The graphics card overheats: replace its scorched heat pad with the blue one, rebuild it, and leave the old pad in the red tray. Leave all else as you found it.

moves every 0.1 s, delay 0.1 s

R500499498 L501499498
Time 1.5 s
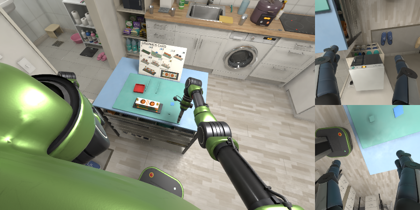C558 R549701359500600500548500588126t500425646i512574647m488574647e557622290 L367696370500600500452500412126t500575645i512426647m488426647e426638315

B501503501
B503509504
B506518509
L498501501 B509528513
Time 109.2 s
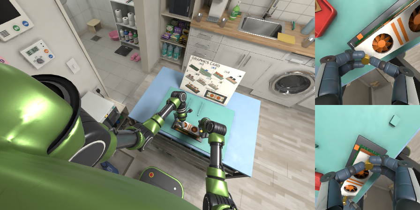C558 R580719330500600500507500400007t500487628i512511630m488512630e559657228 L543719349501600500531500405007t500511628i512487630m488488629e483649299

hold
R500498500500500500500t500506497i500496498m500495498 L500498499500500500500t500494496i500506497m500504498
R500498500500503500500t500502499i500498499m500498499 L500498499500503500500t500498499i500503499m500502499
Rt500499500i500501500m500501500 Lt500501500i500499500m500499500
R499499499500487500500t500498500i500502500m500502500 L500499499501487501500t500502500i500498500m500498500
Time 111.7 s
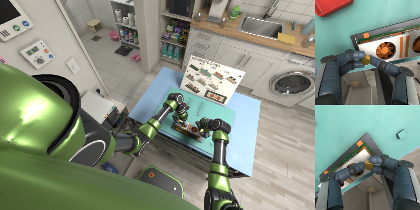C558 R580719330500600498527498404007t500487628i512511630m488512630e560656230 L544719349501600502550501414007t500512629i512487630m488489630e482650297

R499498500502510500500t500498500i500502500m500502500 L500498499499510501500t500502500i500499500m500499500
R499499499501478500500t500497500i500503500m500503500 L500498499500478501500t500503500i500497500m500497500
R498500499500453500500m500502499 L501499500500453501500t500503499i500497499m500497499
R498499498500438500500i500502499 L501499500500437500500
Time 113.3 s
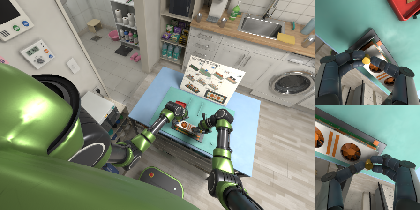C558 R579719329501600500599499485010t500487630i512514631m488515631e566653245 L544719350499600500599501510010t500514630i512486631m488487631e471656284

R501499501501575500500t500509494i500492496m500492497 L500499497500575499500
R501499501501574500500 L499498498499574499500t500491495i500507497
R501498500502571500500t500509495 L498498498499571499500
R501498500502564500500t500506497i500495498m500496498 L498498498499564499500t500494497i500505498m500504499
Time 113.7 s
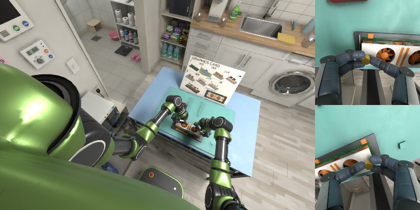C558 R580719330500600498552498415007t500488629i512512630m488512630e561656232 L544719349500600501572501430007t500512628i512487630m488488629e479652295

R500498500502546499500t500502499i500499499m500499499 L499498498499546500500t500498499i500501500m500501500
R500498500502523499500t500499500i500501500m500501500 L499498498499523500500t500501500i500499500m500499500
R499499499501490499500t500497500i500502500m500502500 L500498499499490501500t500502500i500498500m500498500
R498499499500462500500t500496500i500503500m500503500 L501499500500462501500t500503499i500497499m500497499
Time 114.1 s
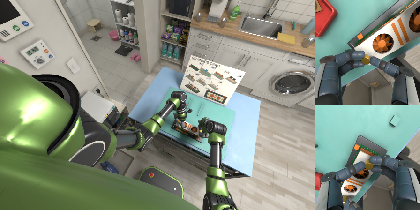C558 R580719330500600500506500400010t500486629i512513631m488513631e559657229 L543719349501600500531500405010t500513629i512485631m488487630e483650299

R498499499500442500500 L501499500500442501500
R498499499501432500500i500502500 L501500500500432500500
R498499499501427501500i500502500 L501499500500427499500t500501500i500501500
R498499498500425501500m500501500 L500499501501425499500i500501500
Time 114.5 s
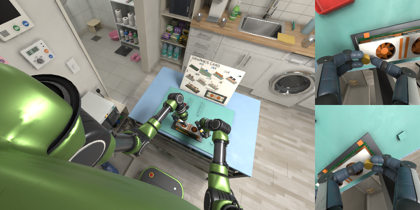C558 R579719330501600499566499425016t500483629i512516631m488516631e563655236 L544719349499600500583501444015t500515628i512483630m488485629e475654290

R499499498500426501500 L500499501501426499500t500502501i500500501m500499501
R499498498499429501500t500499500 L500499501502430499500
R499498498499441501500t500504500i500495500m500495500 L500499501502441499500t500497501i500504500m500503501
R499498498499460501500 L501498501502460498500i500505500m500504501
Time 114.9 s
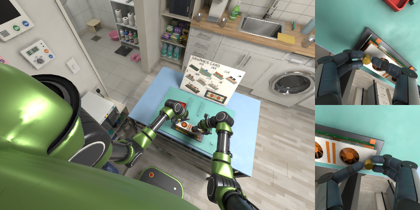C558 R579719329501600501600499501017t500483629i512517631m488516631e568651249 L544719350499600499597502526016t500517629i512483630m488484630e469656281

R499499498499487501500i500495500 L501498500502487499500
R500499499499519500500t500505501i500500499m500501500 L500499498501519500500t500500501i500499500m500505500
R500500500499545500500t500501500i500498499m500498499 L500499497500545500500t500498499i500502499m500502499
R500500500499562500500t500504497i500496498m500495497 L500500498500562500500t500494496i500505497m500504497
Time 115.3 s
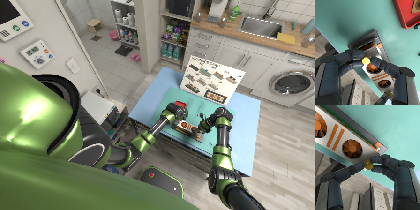C558 R579719329500600500599500511010t500487630i512513631m488514631e568651249 L544719350499600500594501535011t500514630i512486631m488488631e469656281

R500500501500570500500t500507494i500493497m500491496 L500499498500570499500t500490493i500508496m500504496
R500500500500574500500t500508494i500493497m500491496 L500499498500574499500m500504497
R500499500501575500500 L500498498499575499500t500491495i500507497m500504498
R501499500501573500500t500508495 L499498498499572499500
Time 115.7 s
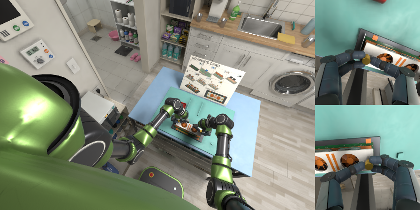C558 R579719330500600498576499435007t500487628i512511630m488512630e563655236 L544719349499600501589501455008t500513628i512487630m488489629e476654291

R501498500502569500500t500508496m500494497 L499497498499569499500t500493496
R500498500502554499500t500503498i500498499m500497499 L499497498499554500500t500497498i500503499m500502499
R500498500502535499500t500499500i500501500m500501500 L499497498499534500500t500501500i500499500m500499500
R499499500502503499500t500498500i500502500m500502500 L500498499499502501500t500502500i500498500m500498500
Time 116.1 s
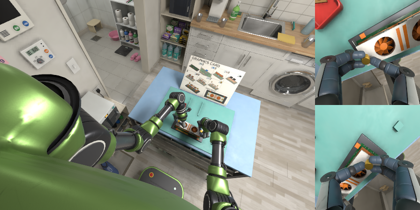C558 R580719330500600499512499401008t500487628i512512630m488512631e559656229 L543719349501600501535500406008t500513628i512486630m488489630e483650299

R499499499501473500500t500497500i500503500m500503500 L501498500500472501500t500503500i500498500m500497500
R498499498500449500500t500497500 L501499500500449501500i500499499
R498499499500435500500i500502500m500502500 L501499500500435500500m500499499
R498499499501428500500 L501500500500429500500
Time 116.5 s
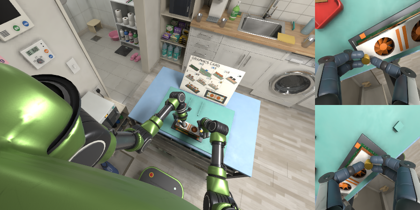C558 R580719330500600499542499409014t500484629i512514630m488515631e561656233 L544719349500600501563501422014t500515628i512484630m488485630e478652294

R498499499501425501500i500501500 L500500501500426500500
R499499498500426501500i500501500m500501500 L500499501501426499500
R499498498500429501500 L500499500501428499500
R499498498499435501500t500503501i500496500m500496500 L500499500502434499500t500497501i500503501m500502501
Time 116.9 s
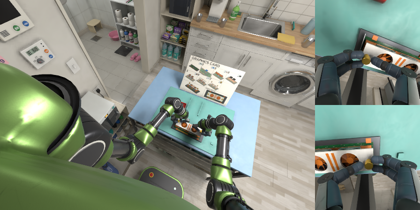C558 R579719329501600501596499473016t500483629i512516630m488516631e566653245 L544719350498600499600501498014t500516628i512484630m488485629e471656283

R499498498499452501500t500504501i500495500m500495500 L500499500502452499500i500504501m500503501
Rm500495500 Lt500496501m500503501
R500499499499507500500t500505500i500501500m500500499 L500499500501508499500t500502500i500499500m500504501
R500500500499535500500t500502499i500498499m500498499 L500500498501535500500t500498499i500502499m500501500
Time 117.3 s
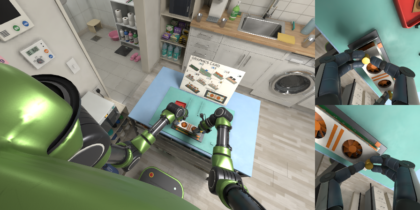C558 R579719329500600501597500524010t500486630i512514631m488513631e568650252 L544719350500600500588500547010t500513630i512486631m488487630e468656280

R500500500499556500500t500505496i500495497m500495497 L499500498500556500500t500495496i500505497m500503498
R500500501500568500500t500508494i500492496m500492496 L500499498500567500500t500490494i500508496m500504496
R500500501500573500500t500509494m500492496 L500499498500573499500t500490494m500505497
R500499501501575500500 L500498498499576499500
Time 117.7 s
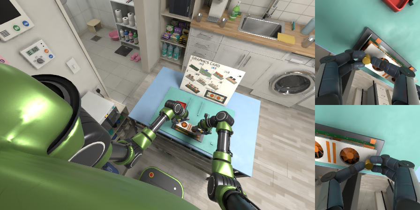C558 R579719330500600499592499461008t500488629i512512630m488512630e565654241 L544719350498600501599502486008t500513628i512487630m488489629e473655287

R501498500501574500500m500493497 L499498498499574499500i500507497
R501498500501571499500 L499498498499571499500
R501498500502560500500 L499498498498560499500t500492496
R500498500503538499500 L499497498498539500500
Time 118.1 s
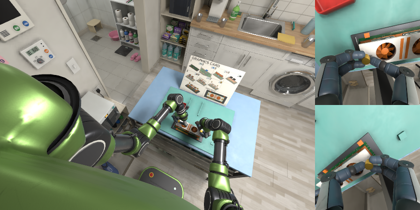C558 R580719330500600498530498405007t500488628i512512630m488512630e560656230 L544719349501600502554501416007t500512628i512487630m488489629e481651297

hold
R500498500501505499500
Rt500507496i500495498m500494497 L500498499
Rt500505497i500496499m500495498
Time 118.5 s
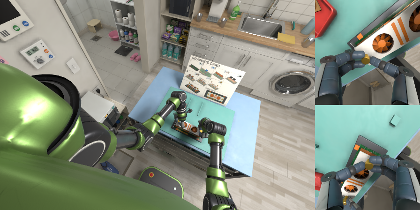C558 R580719330500600500507500400007t500488628i512512630m488512630e559657229 L543719349501600500532500405007t500512629i512486630m488489630e483649299

Rm500496498 Lt500494496i500507497
R500499499500503500500t500502499i500498499m500498499 L500498499500503500500t500497498i500503499m500502499
R500499499500504500500t500499500i500500499m500500499 L500498499500505500500t500501500i500499500m500499500
R499499499500489500500t500498500i500502500m500501500 L501499499501489501500t500502500i500498500m500498500
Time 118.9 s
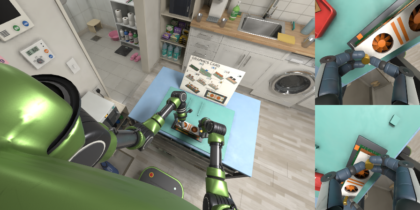C558 R580719330500600500505500400009t500487629i512513630m488513631e559657229 L543719349501600499529499404009t500512629i512486631m488488630e484649300

R499499498500467500500t500497500i500503500m500503500 L501499500501467501500t500503500i500497500m500497500
R498500498500447500500 L501499500501446501500t500503500m500497500
R498500498500434500500t500498499i500502499 L501499500500434500500i500498500
R498499499500428501500 L501499500500428500500i500500499
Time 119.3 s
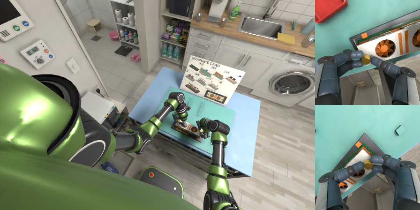C558 R580719330501600499552499415014t500484629i512515630m488516631e561656233 L544719349499600501572501431015t500516629i512483631m488485630e478652294

R498498499500425501500 L500499501500426499500
R499498498500426501500t500499500i500501500 L500499501501426499500t500501500i500501500
R499499498500429501500t500499501i500501501m500501500 L500499500501429499500m500499500
R499499497499436501500t500503501i500496501m500495500 L500499500502436499500t500496500i500504500m500504500
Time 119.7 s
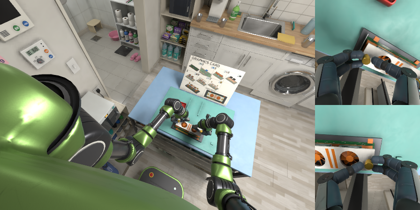C558 R579719329501600501599499485016t500483628i512516630m488516631e567652246 L544719350499600499599501511016t500517629i512484630m488484630e470656283

R499499498499454501500 L501499500502454499500i500505500
R499499498499477501500t500504501i500495500 L500499500502478499500
R500499499499510500500t500504501i500500499m500500499 L500499499501511500500t500501500i500499500m500505500
R500499500499538500500t500501500i500499499m500498499 L500500498500538500500t500498499i500502499m500502499
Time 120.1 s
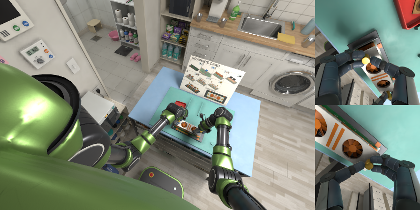C558 R579719329500600501598500521010t500486630i512514631m488513631e568650252 L544719350500600500590500544010t500514630i512486631m488487631e468656280

R500500500499558500500t500504497i500496498m500495497 L500500498500558500500t500494496i500505497m500504497
R500500501500568500500t500507494i500494497m500492496 L500499498500568499500t500490494i500508496m500504497
R500500500500573500500t500509494i500493497m500491496 L500499498500573499500
R500499500501575500500 L499498498499576499500m500504498
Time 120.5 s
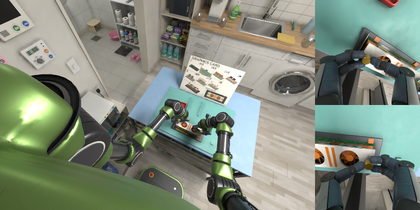C558 R579719330501600499586499449008t500487629i512512630m488512630e565654240 L544719349499600501596501472007t500512628i512486630m488489629e473655287

R501498500501574500500 L499498498499574499500i500508497
R501498500502570499500 L499498498499571499500
R501498500502559499500t500505497i500497499m500496498 L499498498499559500500t500496498i500504498m500503499
R500498500502540499500t500501500i500499500m500499500 L499498498498541500500t500499500i500501500m500501500
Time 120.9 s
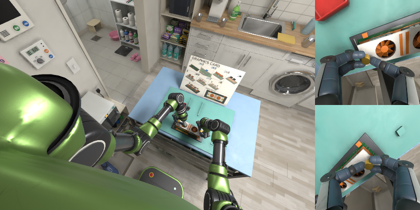C558 R580719330500600498521498402007t500487629i512511630m488511630e560656230 L544719349501600501545501411007t500512628i512487630m488489629e481651297

R500499500502513500500t500499500i500501500m500502500 L500498499499513501500t500501500i500498500m500499500
R499499499501481500500t500497500i500503500m500503500 L501498499499481501500t500503500i500497500m500497500
R498499499500455499500t500497499i500503499m500503499 L501499500500456501500
R498499498500438499500 L501499501500439500500
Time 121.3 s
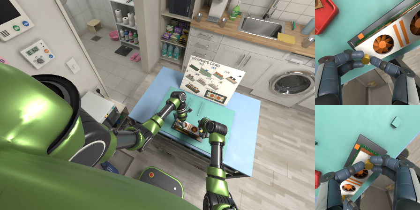C558 R580719330500600499528499404013t500485629i512514630m488514631e560656230 L544719349500600500551500414013t500515629i512484630m488486630e481651297

R498499499501430500500t500498500 L501500500500430500500m500499499
R499499499501426501500t500499500i500501500 L500499500500426500500i500501500
R499499499500425501500m500501500 L500499500500425499500
R499499498500427501500 L500499500501428499500
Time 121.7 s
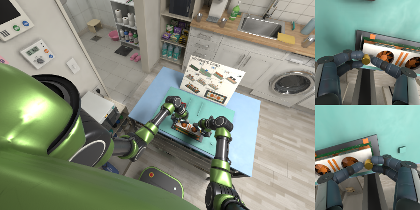C558 R579719330501600500590499457016t500483629i512516630m488516630e565654241 L544719350499600499598501481014t500515629i512484630m488485629e473655287

R499498497499431501500t500500501i500500501m500499500 L500499500502432499500t500500501i500501500m500500501
R499498497499446501500t500504501i500496501m500495500 L500499501502447499500t500496501i500505500m500503501
R499498498498466501500 L500499501502466499500
R500499499499498500500t500505500i500495500 L500499500501497499500t500495500i500502500m500504500
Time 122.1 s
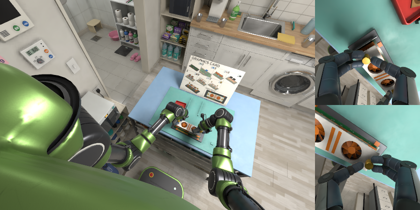C558 R579719329500600501597500523011t500485629i512514631m488514631e568650252 L544719350500600500589500546010t500513630i512486631m488486630e469656280

R500500500499528500500t500505500i500501500m500501500 L500500498501528500500t500499499m500501500
R500500500499552500500t500502499i500498499m500498499 L500500497500551500500t500496497i500504498m500503498
R499500500500565500500t500506496i500496497m500495497 L500500497500565500500t500493494i500507496m500505497
R500500501500572500500t500508493i500492496m500491496 L500499497500572499500t500490494i500508496m500506497
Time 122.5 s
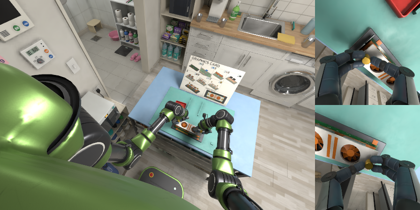C558 R579719330500600500597499477009t500487630i512513631m488514631e567653245 L544719350499600500600501502009t500513629i512487630m488488630e471656284

R501500500500575500500t500509494 L500499497500575499500
R501499500501575500500 L499498498499574499500
R501498500502571499500 L499498498499571499500
R501498500502565499500t500506497i500496499m500495498 L498498498499565499500t500494497i500506498m500504499
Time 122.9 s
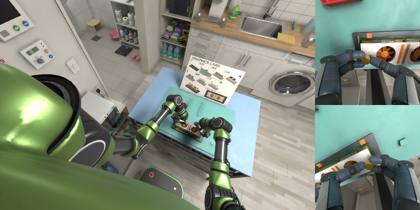C558 R580719330500600498545498411007t500488628i512512630m488512630e561656233 L544719349500600501566501425007t500512628i512487630m488488629e479652294

R500498500502548500500t500502499i500499500m500498500 L499498498499548500500t500498499i500502500m500501500
Rt500499500i500501500m500501500 Lt500501500i500499500m500499500
R499499499501493500500t500498500i500502500m500502500 L500499499500493501500t500502500i500498500m500498500
R499500499500465499500t500497499i500503499m500503499 L501499500500465500500t500503499i500497499m500497499
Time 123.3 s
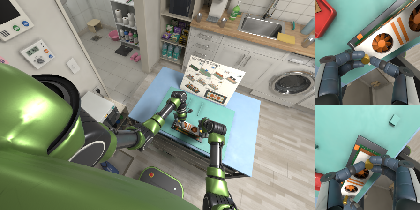C558 R580719330499600499509500400010t500486629i512513630m488514631e559657229 L543719349500600500533500406010t500513629i512485631m488487630e483650299

R498500498500444499500 L501499500500443500500
R498499499501433500500 L501499501500432500500
R498498499501427501500t500499500 L501499500500427500500t500501500i500501500
R499498499501425501500 L500499501501425500500t500502500i500501500
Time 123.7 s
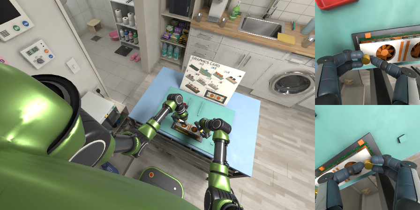C558 R579719330501600499573499431015t500484628i512515630m488516630e563655236 L544719349499600500587501452015t500515628i512483630m488485629e476654291

R499499498500426501500 L500499501501426499500t500502501m500499501
R499499498499429501500 L500499501502430499500i500499500
R499498498499439501500t500503501i500496501m500496501 L500499501502439498500t500497501i500504500m500503501
R499498498499457501500 L501498501502458498500t500496501i500504501m500504501
